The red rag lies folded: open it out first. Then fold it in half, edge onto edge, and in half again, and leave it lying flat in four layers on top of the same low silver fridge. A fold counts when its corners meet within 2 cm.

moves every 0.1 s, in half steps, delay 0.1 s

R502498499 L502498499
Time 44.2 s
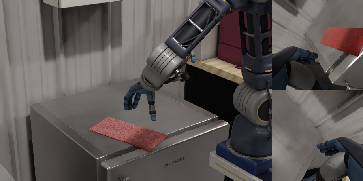C522 R542626643500600500441500580081t513490603i518589604m503590605r489590602e631546604 L504640552500600500559500419081t513510603i518411604m503411605r489410602e577546555

Lm500501500
Li498500500m500516499r500509501
Li496500500m500537488r500536496
Li496500500m501546468r502553473
Lm502534464r502542457
Lm501514474r502519463
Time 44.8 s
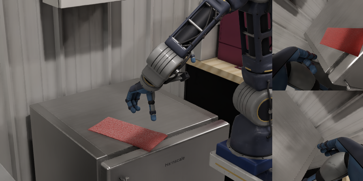C522 R542626643500600500441500580081t513490603i518589604m503590605r489590602e631546604 L504640552500600500559500419062t513510603i514412604m504460576r491464577e577546555

hold
Lm500501494
Lr500499496
Rm500499500
Ri498500500m500484499r500491501
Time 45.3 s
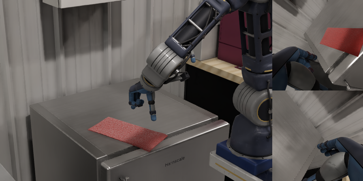C522 R542626643500600500441500580081t513490603i518589604m503589605r489590602e631546604 L504640552500600500559500419060t513511603i513412604m505464563r491466556e577546555

Ri496500500m500463488r500464495
Ri496500500m501454468r502447472
Rm502466464r502458456
Rm501485474r502483465
Rm501496489r501497483
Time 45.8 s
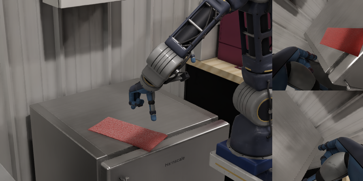C522 R542626643500600500441500580060t513490603i513588604m505537569r491534563e631546604 L504640552500600500559500419060t513511603i513412604m505464563r491466556e577546555

Rm500499494r500499494
Rt500501500i499498500m500500496r500500495 Lt500499500i499502500
R500506496500490500500t500508501i499491499 L497504508500490500500t500492501i499509499
R497516493500476500500t500512496i500488492 L491512524501476502500t500488496i500512492
R496522491500468500500t500514490i500489489 L487516535503468501500t500486490i500511489
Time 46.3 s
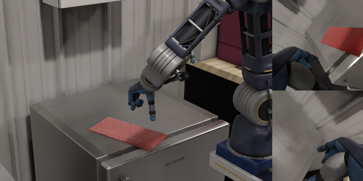C522 R541628642500600500434500575047t513497604i513577603m505537562r492534555e631546604 L502641555500600500566500425047t513503604i513423603m505464563r491466556e578546556

R495524489500464500500t500512487i500491488 L486518535503464501500t500488487i500509488
R495524489500464500500t500510490i500496494 L486518535501464502500t500490491i500504494
R495524489500464500500t500504495i500497497 L486518535501464502500t500496495i500503497
R494522487500464500500t500504498i500497499 L486516535503464501500t500496498i500503499
R495524489500464500500i501496499 L486516535503464501500i501504499m500500499r500500499
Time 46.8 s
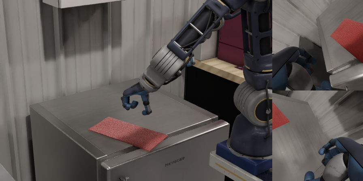C522 R539635639501600500413501548028t513511591i513568592m505537562r492534555e629546606 L498646565499600502588502452028t513489591i513433592m505464563r491466556e578545559

R494524492501464502500t500510498i501490497m500500498r500500498 L486518535501466502500t500490498i501510497m500500497r500500497
R494524492501464502500t500502500i500497499m501500500r501500500 L486518535501466502500t500498500i500503500m500500499r501500500
R496520491500470500500t500498501i500503501m500500501r500500501 L488514527501470502500t500502500i500497501m500500501r500500501
R498512492500480500500m500500501 L493508519501480502500i499495501
R498508492500484500500 L495504513500486500500
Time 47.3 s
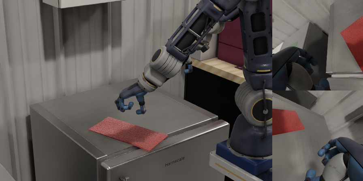C522 R538641638500600500402500522024t513514591i514565591m505536562r492534555e626547611 L494651573498600502598503478024t513486590i513435591m505464562r492466555e575546561

R499508494500486500500t500499500 L495504513502486499500
R498508496500488500500 L495506513503486501500
R498506496500486500500 L497506512501486502500
R499506494500486500500 L499508512500486500500
R500506496500488500500 L497506512501486502500
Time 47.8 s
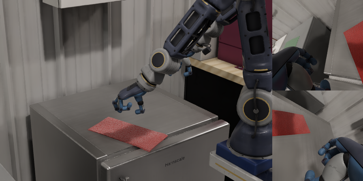C522 R537644637500600500400500509025t513513591i514566592m505536562r492534556e624548616 L493654577498600503600502491026t513487590i513434591m505464563r491466555e573546566

R498506496498488501500 L496504511501488502500
R498506496498488501500 L496504511500488500500
R500508496500488500500 L494504511500488500500
R499510494500484500500 L492506517501484502500
R496516491500474500500 L489512525501474502500
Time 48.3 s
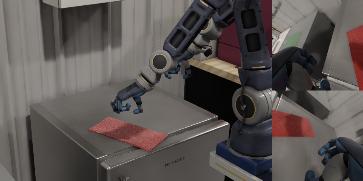C522 R536646636500600500400500496025t513513591i514566592m505536562r492534556e623550622 L491655581497600503600503504026t513487590i513434591m505464563r491466555e572548578

R493522490500468500500 L487516533501468502500
R493524490501466502500 L486516535501464502500
R495524489501464502500e483520545 L486518535501464502500
R495524489500464500500 L486518537501466502500
R494524487500464500500 L486520537503464501500
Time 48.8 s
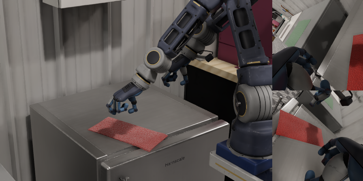C522 R534653633500600500407500464025t513513591i514566592m505536562r492534556e619555634 L487660591495600502593504536026t513487590i513434591m505464563r491466555e572558605

R493524490500466500500 L485522538503464501500
R493528490500466500500 L482524542500464500500
R491532486500464500500 L480530547500466500500
R489536485500464500500 L478538552503466501500
R488540484500466500500 L476542557503464501500
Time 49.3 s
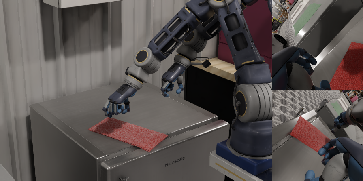C522 R531662630500600500424500435025t513513591i514566592m505536562r492534556e611564645 L481669604494600502576503565026t513487590i513434591m505464563r491466555e567570620

R488542484500466500500 L473544561503464501500
R488542484500464500500 L473546561503466501500
R491532486500472500500 L479538549501472502500
R497514493500486500500 L491518524500486500500
R501502497
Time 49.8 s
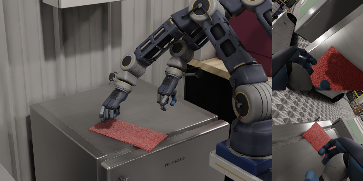C522 R528671627500600500444500417025t513513591i514566592m505536562r492534556e603573651 L475679617493600501556503583026t513487590i513434591m505464563r491466555e557582626

hold
hold
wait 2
R501496497 L501496497
hold
L502496499
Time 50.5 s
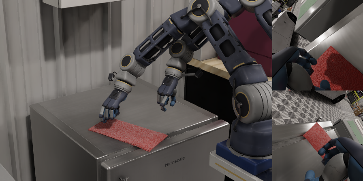C522 R528671627500600500444500417025t513513591i514566592m505536562r492534556e603573651 L475679617493600501556503583026t513487590i513434591m505464563r491466555e557581626

R502498499
hold
L501500497
L501510497e489502494
L501524497e480506494
L501530497503500501500e479510497
L501530497e479512499
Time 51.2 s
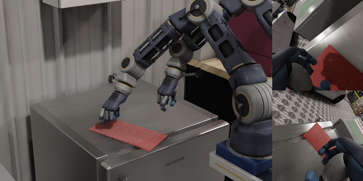C522 R528671627500600500444500417025t513513591i514566592m505536562r492534556e603573651 L475683617493600501556503583026t513487590i513434591m505464563r491466555e554582625

L501520497e487510500
Le494504501
hold
hold
hold
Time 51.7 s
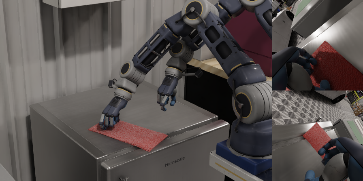C522 R528671627500600500444500417025t513513591i514566592m505536562r492534556e603573651 L475686617493600502556502583025t513487590i513434591m505464563r491466555e552583625

hold
hold
hold
L501500497
hold
hold
L502500499
hold
Lt501500501
Li500500501
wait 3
L496502511
L489500529
L485500540t501500500
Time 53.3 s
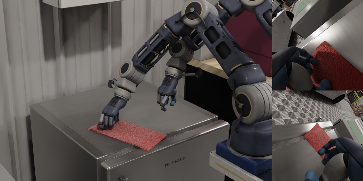C522 R528671627500600500444500417025t513513591i514566592m505536562r492534556e603573651 L474686620493600502556502583025t514487591i513434592m505464563r491466555e552584625

L484500542
L485500544
L485500544i500500499
L484502542t500501500
L484502542
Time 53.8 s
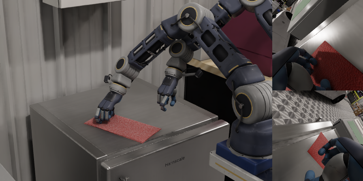C522 R528671627500600500444500417025t513513591i514566592m505536562r492534556e603573651 L469686632493600502556502583025t514486590i513434591m505464563r491466555e548589627

L490500531
L497500512
hold
Lt501502501
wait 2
Le484496485
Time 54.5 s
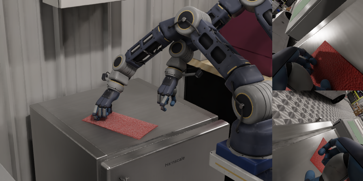C522 R528671627500600500444500417025t513513591i514566592m505536562r492534556e603573651 L468686636493600502556502583026t514487590i513434591m505464563r491466555e547591627

Lt501501500e471490471
L502502499e469490470
Le469492470
Le469494470
Le468498469
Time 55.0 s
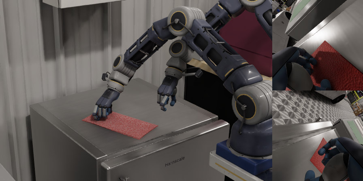C522 R528671627500600500444500417025t513513591i514566592m505536562r492534556e603573651 L468686636493600502556502583026t514487590i513434591m505464563r491466555e539588619

Le468500469
R501498497 Li500500501e468502469
R485502483 L499492498t501502501
R464510460 L497478499e492492484
R452516449 L492474497501500502500t500501500
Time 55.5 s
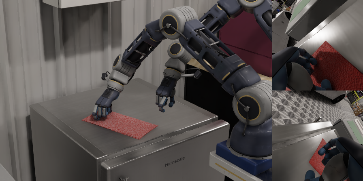C522 R524672623500600500444500417025t513513591i514566592m505536562r492534556e599574650 L467684636493600502556502583027t515488591i513434592m505464563r491466555e533587612

R449516447500502500500 L486478493t498499500
R449514447 L480486490503502503500
R450514448501504502500 L473492490504504505500
R450516448 L471496489503504503500
R450516448500504500500 L471496489503502503500
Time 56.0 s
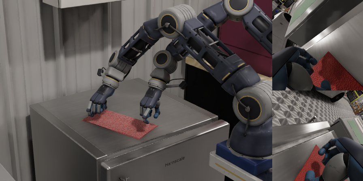C522 R510677609500600500442500418025t513513591i514566592m505536562r492534556e585581642 L461681634491599505558501582026t513488591i513434592m505464563r491466555e531586609

R451514448 L471496489503502503500
R452514449501502502500 L472496491503502503500
R466510465 L481498491503502503500
R487504486
R500498496
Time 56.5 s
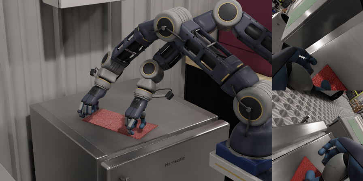C522 R499681598500600500441500419025t513513591i514566592m505536562r492534556e576586635 L454681632489599508559500581026t513488591i513434592m505464563r491466555e529587607

hold
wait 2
R503498501
L503498501
R503498501
hold
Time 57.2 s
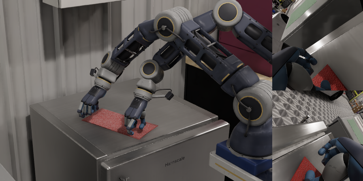C522 R499681598500600500441500419025t513513591i514566592m505536562r492534556e577586635 L455681632489599508559500581026t513488591i513434592m505464563r491466555e529587607

hold
R500510500 L501508497
R500520500 L499516498500498500500
R500522500500498500500 L499518498
R500518500 L499516498
hold
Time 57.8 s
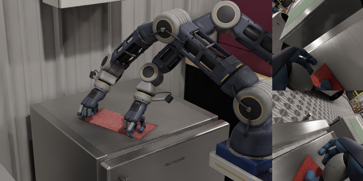C522 R499685599500600500442500419025t513513591i514566592m505536562r492534556e575589636 L454685632489599508558500581026t513488591i513434592m505464563r491466555e527590608

R502500499
hold
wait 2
R502500499 L502500499
R502502499
L502500499
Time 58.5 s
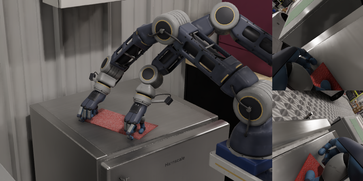C522 R499686599500600500442500419025t513513591i514566592m505536562r492534556e575590636 L454686632489599508558500581026t513488591i513434592m505464563r491466555e527590608

L502500499
R502500499 Lt500499499
R502502499 L502502499
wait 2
Rt500504500i500495500 Lt500496501i500505500
hold
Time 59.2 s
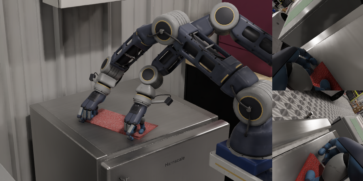C522 R499686599500600500442500419025t513513590i514566592m505536562r492534556e575590636 L454686632489599508558500581025t513487590i513434592m505464563r491466555e527590608

Ri500495500 Li501505500
Rt501502500i501495500 Li501505500
Ri501495500 Li501505500
Rt501502501i501495500 Lt500498500i500505500
Rt500504501i500495500 L503500497500500500500t501496500i501505500
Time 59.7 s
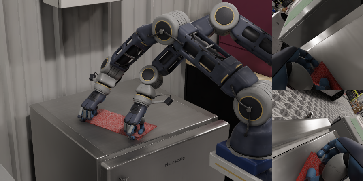C522 R499686599500600500442500419017t514517590i515557592m505536562r492534556e575590636 L454686632489599508558500581017t513483591i514443592m505464563r491466555e527590608

Ri500495500 Lt501495500i501505500
Rt501504500i501495500 L502500499i501506500
Rt501504500i501495500 Lt500496500i500506499
Rt501504500i501494499 L502502499t500496500i500506499
Rt501504500i501494499 Lt500496500i500506500
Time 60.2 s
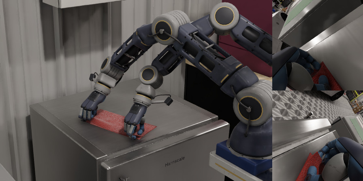C522 R499686599500600500442500419009t514522590i515552593m505536562r492534556e575590636 L454686632489599508558500581008t514478590i515450592m505464562r491466555e527590608

Rt500499500i500494499 Lt500496500
R503502501i500494499 Lt500496500i501505499
Ri501494499 Lt500496501i501506499
Ri501495499 L502500499t500496501i501505499
Ri501495499 Lt500496501i500505499
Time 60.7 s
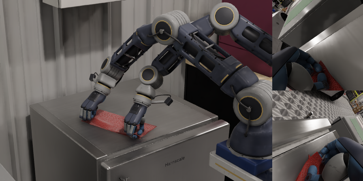C522 R499686599500600500442500419006t514522590i516545592m505536562r492534556e575590636 L454686632489599508558500581000t514473590i516457592m505464562r491466555e527590608

R502502499i500495499 Lt501496498i501505497
Ri500495498 Lt502488494i503512491m500500498r500500498
Rt501504499i501496497 Lt503481489i504517485m500500497
Rt502512496i503489492m500500498r500500498 Lt503480488i505518484r500500497
Rt503519492i504484487m500500497 L502500499i504517485m500500497
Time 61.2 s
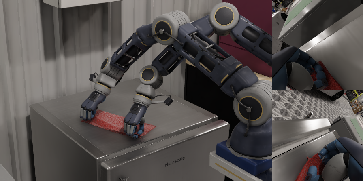C522 R499686599500600500442500419002t514524589i516541591m505536562r492534556e574590636 L454686632489599508558500581000t515470589i516459591m505463561r491466554e527590608

Rt503520491i504485487r500500497 L502502499r500500498
Ri504484487m500500497 Lm500500497r500500498
R504504498t503519490r500500498 L502500499r500500498
Rt503520490i504484486m500500497r500500498 Lm500500498r500500498
R504504498t503520489m500500497r500500498 Li505518484m500500498r500499498
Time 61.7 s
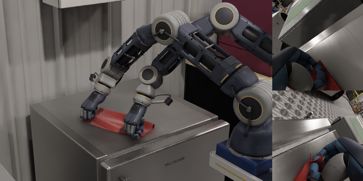C522 R499686599500600500442500419000t514528589i517539590m505537557r492534552e575590636 L454686632489599508558500581000t515469589i516459591m505463557r491466550e527590608

Rr500500498 Lm500500498r500499498
R504504498m500500498r500500498 Lm500500498r500499498
Ri504483485m500501498r500501498 Lm500500498
Rr500501498 Lt503481488m500500498r500499499
Lm500499498
Rt503520488r500501499
R504500498m500500499r500501499 L502498499
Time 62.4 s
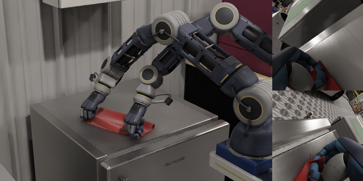C522 R499686599500600500442500419000t514528590i517539590m505538553r492535548e575590636 L454686632489599508558500581000t515469589i516459591m505462553r491464547e527590608

R504486500r500501499 L503484501
R506470504 L506468504
R507460506t503521488 L507458506t503480488
R508460507 L508460507
R506476504 L504474505
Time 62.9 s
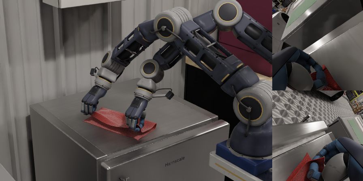C522 R500679600500600500442500419000t514529590i517539591m505538552r492536547e578585636 L455679633489599508558500581000t515469590i516459591m505462552r491464547e529586607

hold
R502498499 Li505519483
hold
Lt503480487
R504490505496500502500 L506490504498500501500
R517466523490500507500 L518466520492500506500
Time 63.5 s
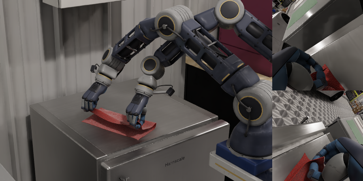C522 R501677601500600499442499419000t514529590i517539591m505538552r492536547e579584637 L456677634489599508558500581000t514469590i516459592m505462552r491464547e530586607

R531446538484500512500 L529446539484500512500
R538446549478500515500 L536446549477500517500
R540460552475500518500 L539458550473500519500
R540476554472500520500 L540474552472500520500
R541492556470500521500 L541490556473500522500
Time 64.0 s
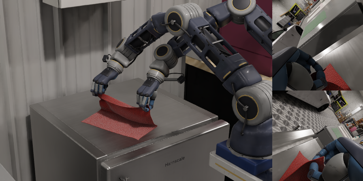C522 R510666613485597479444474422000t514529590i517539591m505538552r492536547e597586660 L464666646474596487556526578000t514469590i516459592m505462552r491464547e540587619

R542510558472500520500 L541510556473500522500
R543524555473500519500 L540526554473500519500
R540540552477500517500 L539542550476500515500
R539552550480500514500i505482483e548588555 L538552549482500513500
R538558549485500509500e538578540 L535558548485500511500
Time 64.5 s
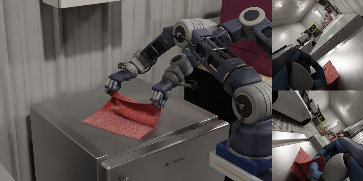C522 R520674628469585457450447431000t514529590i516539592m505538552r492536547e615609682 L475674661459584466550552569000t514469590i516459592m505462552r491464547e547606635

R532554540490500507500 L531554538491500509500
R516532521 L517532518495500504500
R504508505
hold
hold
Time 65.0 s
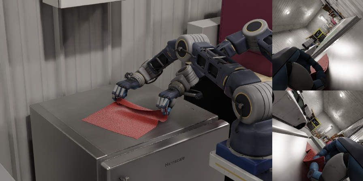C522 R524681634466582454452443434000t514529590i516539592m505538552r492536547e619617686 L478681666455581462548557567000t514469590i516459592m505462552r491464547e550617640

L502498499
hold
hold
R498500496
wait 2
R511498510 L503498503
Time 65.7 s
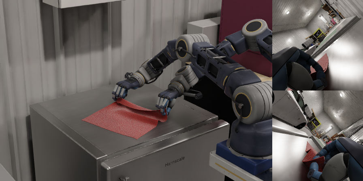C522 R524681633467582454452443434000t514529590i516539592m505538552r492536547e619617686 L479681666455581462548557567000t514469590i516459592m505462552r491464547e550617640

R521498521 L505498506
R524500524 L508498507
R523498520 L508498507
R515498513
hold
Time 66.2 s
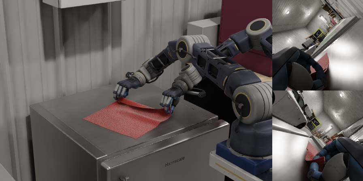C522 R529681639466582454452443434000t514529590i516539592m505538552r492536547e624616687 L480681668456581462548557567000t514469590i516459592m505462552r491464547e550618640

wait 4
L501498497
R502498499
L499498498
hold
hold
R514490507492500506500 L514490507492500506500
R526482514482500513500 L526482514484500512500
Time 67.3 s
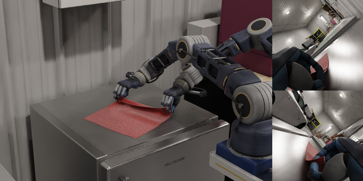C522 R529681639466581453452442434000t514529590i516539592m505538552r492536547e626618688 L480681668455580461547558566000t515469590i516459592m505462552r491464547e551619641

R531482519478500515500 L531482519480500514500
R527484516482500513500 L525482517480500514500
R516488510489500510500 L516488510489500510500
hold
hold
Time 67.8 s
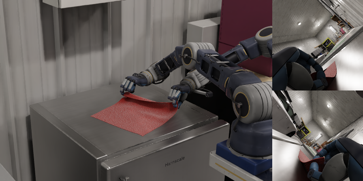C522 R535677643458569442459428444000t514529590i516540592m505538552r492536547e634626690 L486677672447569451540572557000t515469590i516459592m505462552r491464547e556626644

R501500497 L501498497
L501498497
R501498497
L498498496
hold
hold
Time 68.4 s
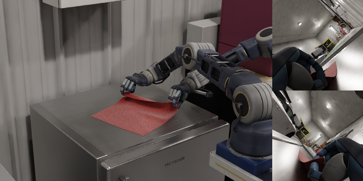C522 R535677643458569442459428444000t514529590i516540592m505538552r492536547e634626690 L486677672447569451540572557000t515469590i516459592m505462552r491464547e556626644

hold
Rt503518489i504485486m500500501r500500501 Lt503482488i504516485m500501501
Rt501507495i501499495m500500502r500499504 Lt501493495i501503494m500500502r500501503
Rt500494500i498515500m500499505r500498506 Lt499507500i498486500m500503506r500500505
Rt499489501i497520500m500499508r500499505 Lt499513501i498482501m500501508r500502507
Rt500488502i497519501m500500507r500499505 Lt499514501i497481501r500502506
Ri499509500m500500505 L501500497t500508501i499490500m500499504
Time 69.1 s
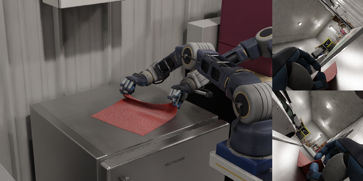C522 R535677643458569442459428444011t514523590i514556591m505536559r492534553e634626690 L486677672447569451540572557010t514477591i515445592m505464559r491466553e556626644

Rt500497500 Lt500503500i500497500
L501498497
Li500501500
hold
hold
